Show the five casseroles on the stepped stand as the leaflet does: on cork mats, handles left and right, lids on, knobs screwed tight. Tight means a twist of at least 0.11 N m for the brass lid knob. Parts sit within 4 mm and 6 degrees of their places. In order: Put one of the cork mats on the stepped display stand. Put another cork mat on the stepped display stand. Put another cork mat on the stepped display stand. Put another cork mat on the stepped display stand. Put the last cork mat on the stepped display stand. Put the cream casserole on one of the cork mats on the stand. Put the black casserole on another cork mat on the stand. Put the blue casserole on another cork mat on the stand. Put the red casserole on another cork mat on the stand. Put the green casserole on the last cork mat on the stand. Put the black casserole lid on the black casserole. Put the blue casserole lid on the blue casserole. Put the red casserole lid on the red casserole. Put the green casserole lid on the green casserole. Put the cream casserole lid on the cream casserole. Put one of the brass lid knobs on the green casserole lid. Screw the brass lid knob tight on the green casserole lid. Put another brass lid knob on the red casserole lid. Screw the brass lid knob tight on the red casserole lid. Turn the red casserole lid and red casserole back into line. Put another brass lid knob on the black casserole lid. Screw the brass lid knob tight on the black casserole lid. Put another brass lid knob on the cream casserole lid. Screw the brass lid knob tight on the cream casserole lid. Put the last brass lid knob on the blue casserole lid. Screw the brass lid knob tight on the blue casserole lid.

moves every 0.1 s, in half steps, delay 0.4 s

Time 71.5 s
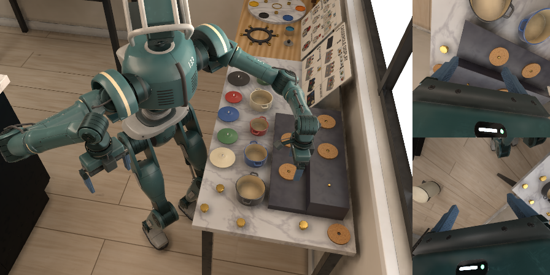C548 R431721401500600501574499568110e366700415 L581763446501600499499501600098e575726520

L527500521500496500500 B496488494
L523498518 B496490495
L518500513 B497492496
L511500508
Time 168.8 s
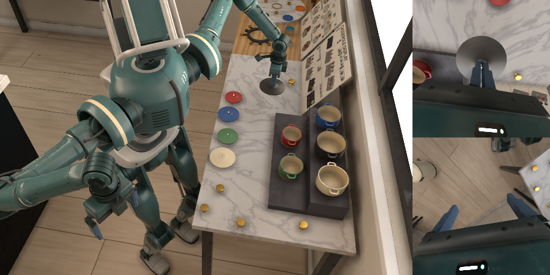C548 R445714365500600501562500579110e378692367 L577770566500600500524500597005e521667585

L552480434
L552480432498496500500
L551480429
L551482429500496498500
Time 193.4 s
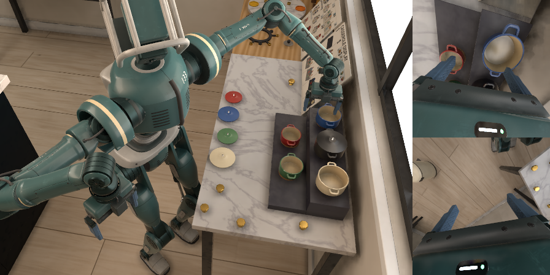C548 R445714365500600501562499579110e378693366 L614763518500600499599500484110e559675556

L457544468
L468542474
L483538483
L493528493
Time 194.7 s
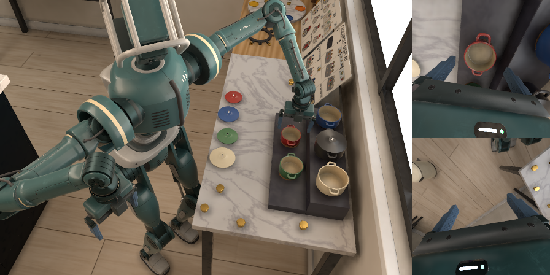C548 R445714364500600501562499579110e378693366 L591778507500600499599500484110e560675556

L502532502
L504534503
L502530502500500500497
L500522502
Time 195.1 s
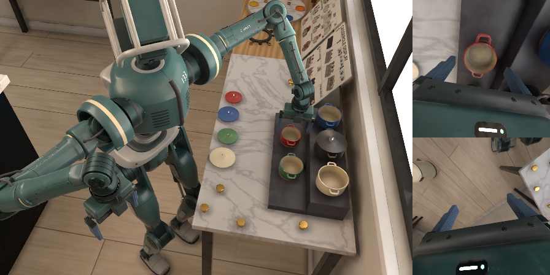C548 R445714364500600501562499579110e378693366 L591781507499600499599500484110e561676554

L500512500500500500497
L500508500
hold
hold
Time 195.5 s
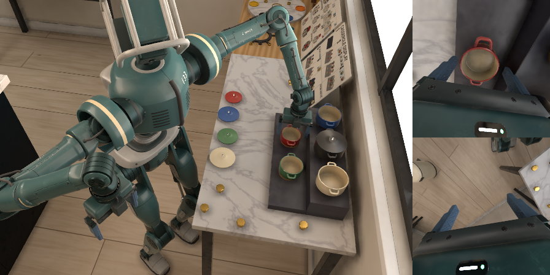C548 R445714364500600501562499579110e378693366 L591788508499600499599501484104e563679552

hold
L498500502500500500497
L498500502500500500497
L500500500500500500497
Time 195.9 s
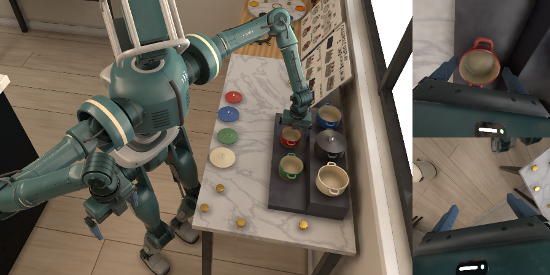C548 R445714364500600501562499579110e378693366 L591791508499600500599501484101e564680551

hold
L500500500500500500497
hold
L500502500500500500497
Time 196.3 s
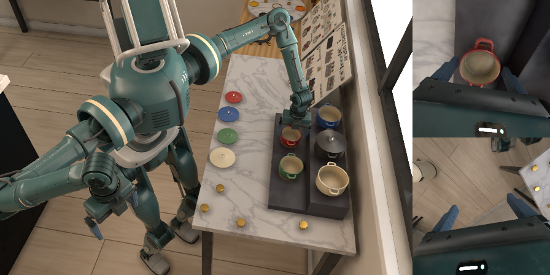C548 R445714364500600501562499579110e378693366 L591790508499600499599501484098e564680551

hold
L500500502500500500497
L499500504
L500500502500500500497
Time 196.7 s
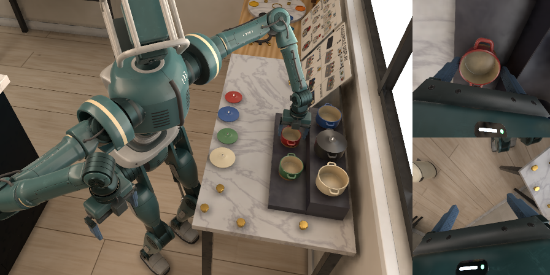C548 R445714364500600501562499579110e378693366 L591790508499600499599501484092e564680551

L500500500
L500500500500500500497
hold
L500500500500500500497
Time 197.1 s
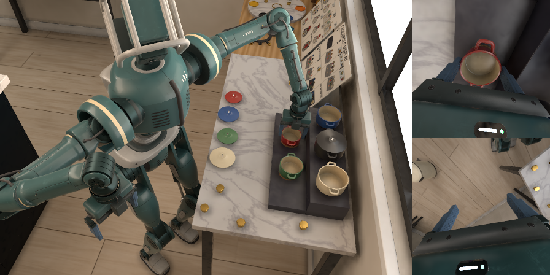C548 R445714364500600501562499579110e378693366 L591791508499600500599501484086e563680551

L500500500500500500497
L500500500500500500497
L502500500500500500497
L502500502500500500497
L502500502500500500497
L502500502500500500497
L502500500500500500497
L500500500500500500497
L500500500500500500497
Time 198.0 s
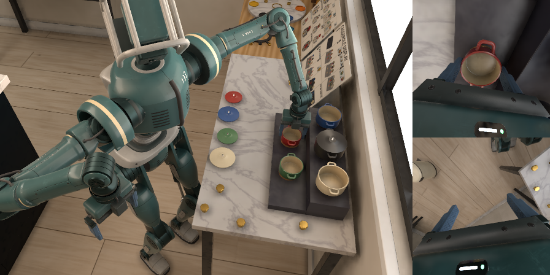C548 R445714364500600501562499579110e378693366 L591791509499600499599501484082e563680551

L500500500500500500497
L500500500500500500522
hold
hold
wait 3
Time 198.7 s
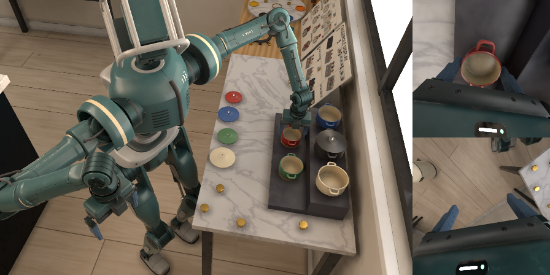C548 R445714364500600501562499579110e378693366 L591791509499600499599501484091e563681551

L500498500
L502486500
L502472500e492484509
L500456498e487476514
L498446489
L492454462
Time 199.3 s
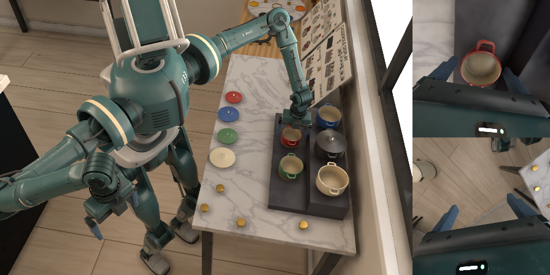C548 R445714364500600501562499579110e378693366 L591791509499600499599501484104e563680551

L487470431
L486488414
L485498408
L485500408
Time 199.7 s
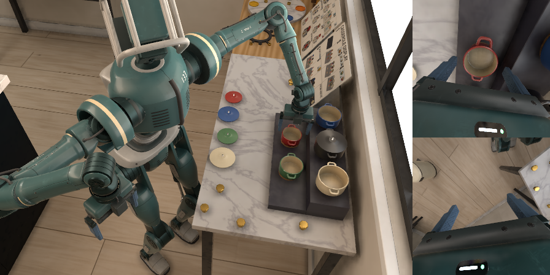C548 R445714364500600501562499579110e378692367 L591782508499600499599500484104e561676554

L485500410
L487500421
L490500429
L491500444
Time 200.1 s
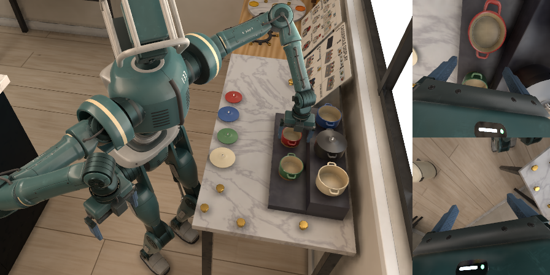C548 R445714364500600501562499579110e378692367 L588778491499600500599501484104e565672541

L493500458
L494500475
L496502485
hold
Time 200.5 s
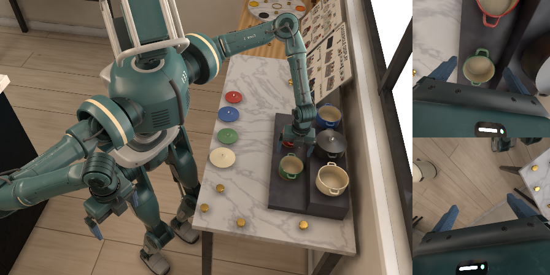C548 R445714364500600501562499579110e378692367 L585778473499600500599501484104e568672525

hold
hold
hold
Le502512513
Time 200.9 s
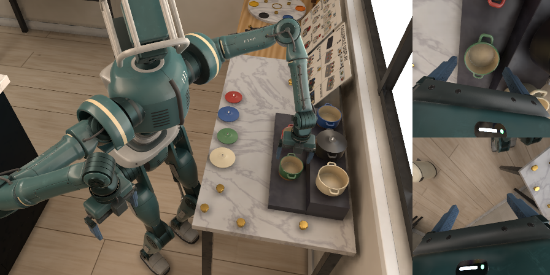C548 R445714364500600501562499579110e378692367 L584778466499600500599501484104e569672520

Re502504498 Le506522523
hold
hold
L500500500
hold
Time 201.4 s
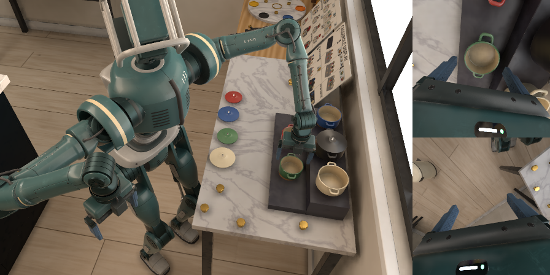C548 R445714364500600501562499579110e378693366 L584778466499600499599501484104e569674521

hold
L502508500494500501497
L502518498487500502500
L500530498479500503500e502518523
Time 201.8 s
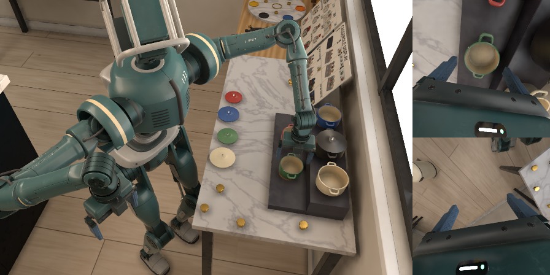C548 R445714364500600501562499579110e378692367 L584778466499600499599501484104e569675522

Re500502500 L499536496475500504500e501510516
L498536498475500504500e501504504
L501530496479500503500e501498492
L502520498486500502500e500498490
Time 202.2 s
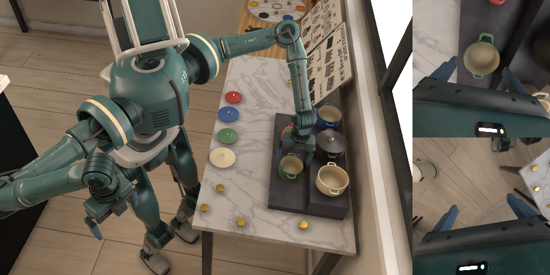C548 R445714364500600501562499579110e378692367 L584780466498600495599501484101e570677525

L502510500492500501500e499498494
L500504500e500500498
Le500500498
hold
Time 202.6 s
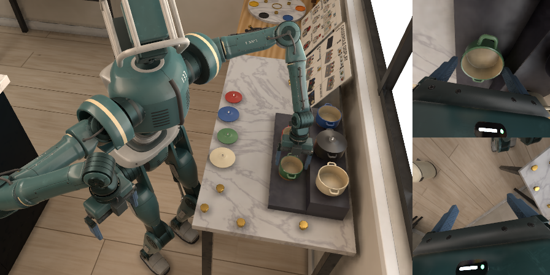C548 R445714364500600501562499579110e378692367 L584787465496597478599500484101e570678525

hold
hold
hold
L498500500500500500497
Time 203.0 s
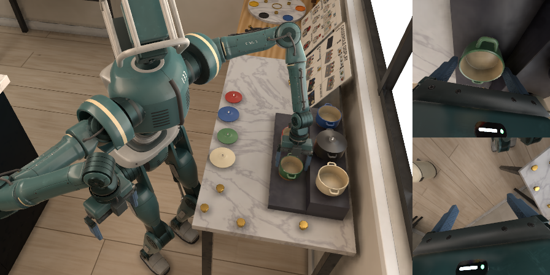C548 R445714365500600501562499579110e378692367 L584789465496596474599500484101e570678525

L498500500500500502497
L498498502500500500497
L498500502500500500500
L498500500500500500497
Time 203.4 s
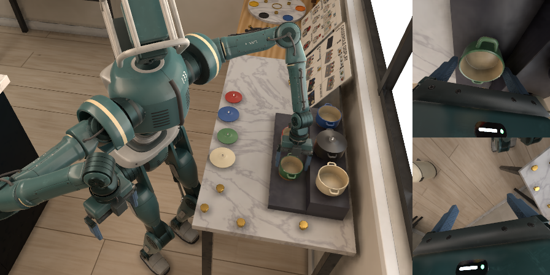C548 R445714364500600501562499579110e378693366 L584789465496596474599500484100e570678525

hold
L498500502500500500497
hold
L500500500500500500497
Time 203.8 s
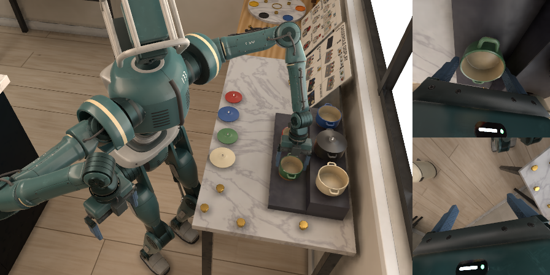C548 R445714364500600501562499579110e378693366 L584789465495596474599500484092e570678525

hold
L500500500500500500497
L500500500500500500497
L500500500500500500512
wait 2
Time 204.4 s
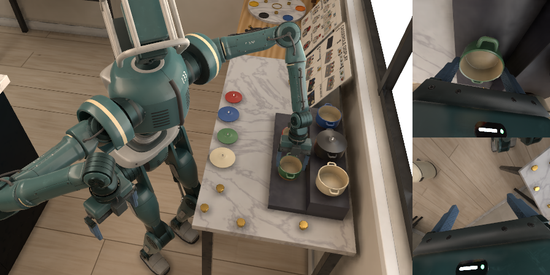C548 R445714364500600501562499579110e378693366 L584789466495596474599501484090e570678525

hold
hold
L500498500
L500494500
L500488502
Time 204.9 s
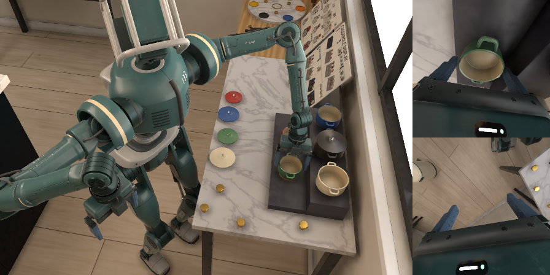C548 R445714364500600501562499579110e378693366 L584789466495596474599501484102e570678525

L499480504502500500500
L501468506504500499500
L503464509506500499500
L501478504e492478497
Re498496502 L500494500e497490493
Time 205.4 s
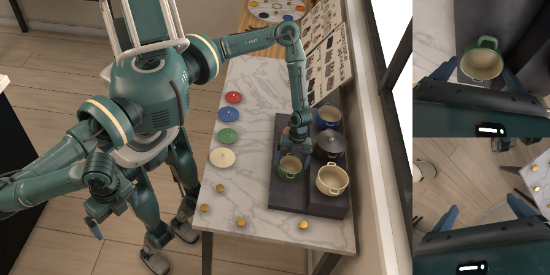C548 R445714364500600501562499579110e378693366 L584787466495596474599501484102e570677526

L500500500e500498498
hold
hold
L494484509504496499460
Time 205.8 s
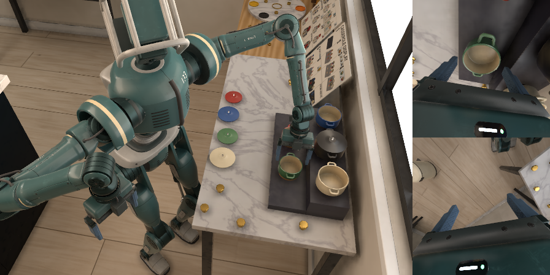C548 R445714364500600501562499579110e378693366 L584781467496597477599501484102e568672527

L486470522506490499460e487470516
L476472547508480499460e483474542
L468484572512472500460e481478554
L462492583514470500460e478480557
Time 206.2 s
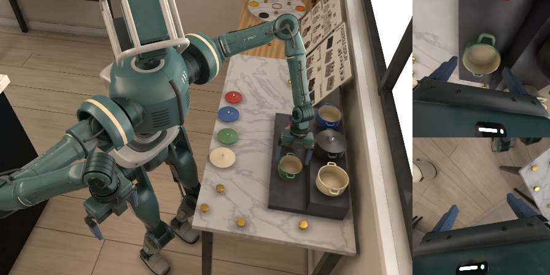C548 R445714364500600501562499579110e378692367 L584781467496597477599501484101e568672526

L459496586514470500460e477478549
L455500588514468502463e476472536
L455500588514468502500e473468528
L457500586512468502500e473472526
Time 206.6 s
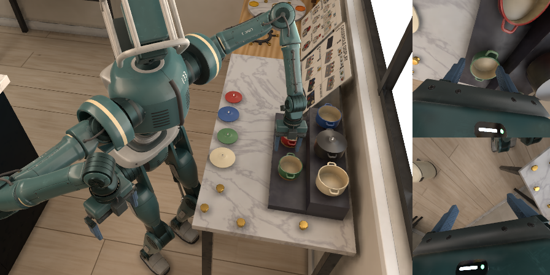C548 R445714364500600501562499579110e378692367 L578776479500599484600501501065e564666534

L461502587511468504500e473474526
L465512585508468503500
L467522584506468503500
L467528584504470501500
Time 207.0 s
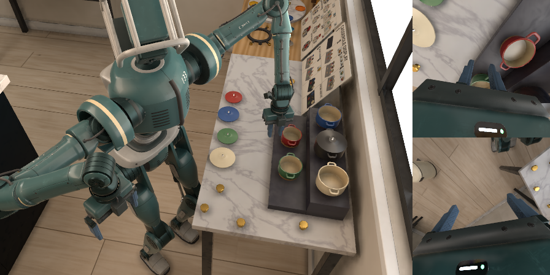C548 R445714364500600501562499579110e378692367 L568775498501600494597500524029e559660543

L469532588502470500500
L467534588500470500500
L466534590500468500500
L466530583502468500500
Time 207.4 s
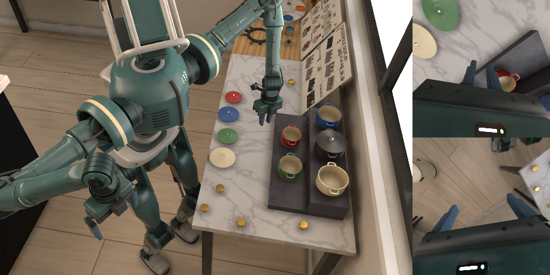C548 R445714364500600501562499579110e378692367 L561779517500600499588501547024e553657550

L460528578502470500500
L445524564502472500500
L429520547502474500500
L417518537500476500500
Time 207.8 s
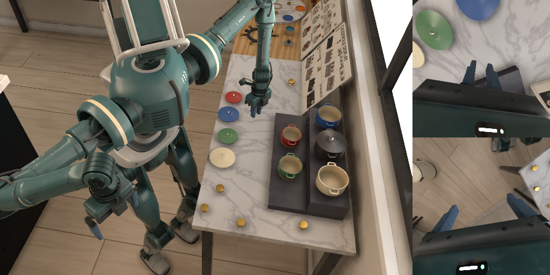C548 R445714365500600501562499579110e378692367 L554786536500600499574501567024e549660560

L416520530500478500500
L430520520502482500500
L449518514502488500500
L472514509
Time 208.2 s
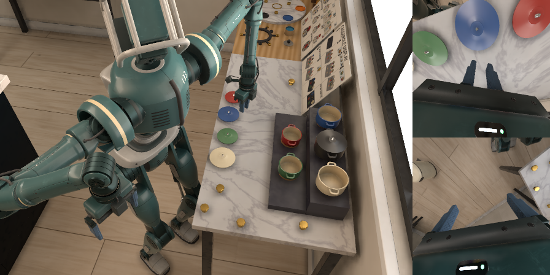C548 R445714364500600501562499579110e378692367 L541791548500600499559501581024e541664572

L491512503500498502500
hold
hold
hold
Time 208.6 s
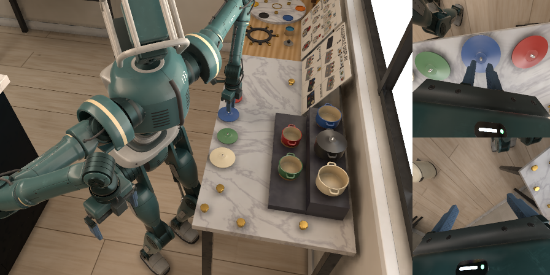C548 R445714364500600501562499579110e378692367 L528795552501600499549500587024e533670581

L498508502
L496516501
L496522499
L500522500
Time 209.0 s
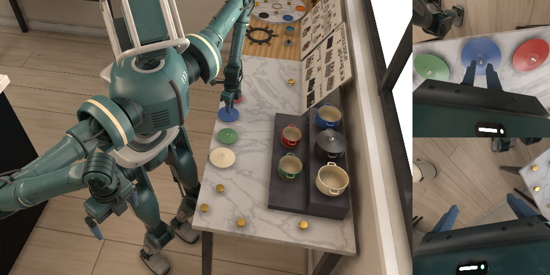C548 R445714364500600501562499579110e378692367 L527796552500600499549501587024e534672581

L500516500
L500510500
hold
hold
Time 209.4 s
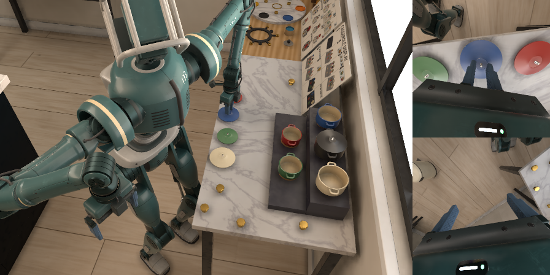C548 R445714364500600501562499579110e378692367 L527800552500600499549501587024e534675582

hold
L498508500500500500477
hold
hold
hold
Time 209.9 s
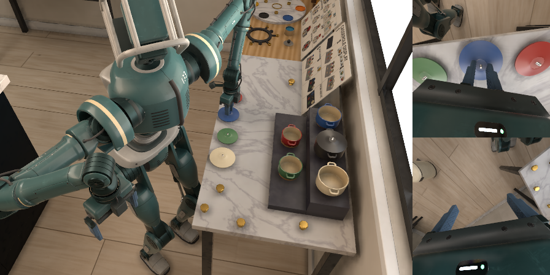C548 R445714364500600501562499579110e378692367 L527801552500600499549500587024e535677582

hold
hold
hold
hold
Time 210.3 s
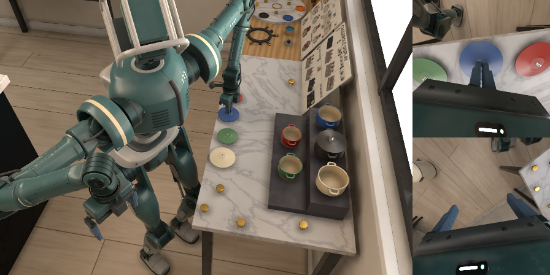C548 R445714364500600501562499579110e378692367 L526801552500600499549500587005e535677582

L502502500
L502496500
L504486499
L505476495
L515476492500496500500
L530480491500494500500
L542484491500494500500
